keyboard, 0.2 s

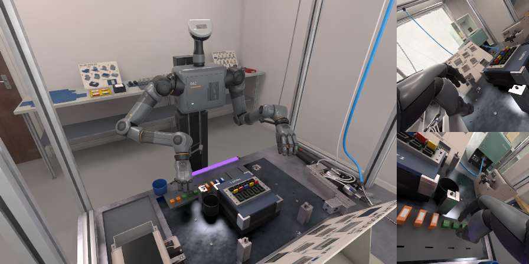R -62 642 667, 0 100 0, 9 1 -100, 6, tips 17 31 123, 25 62 125, 6 44 75, -13 40 67. L 379 528 782, -3 88 -47, 1 47 88, 55, tips 17 -11 124, 27 -82 125, 6 -83 125, -16 -84 121. Base. Camera 692, -1 47 88, 100 3 0

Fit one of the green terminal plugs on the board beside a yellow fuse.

R> d2 f11 s3 k1 q1 z6 thumb 0 -4 0 index -1 4 0
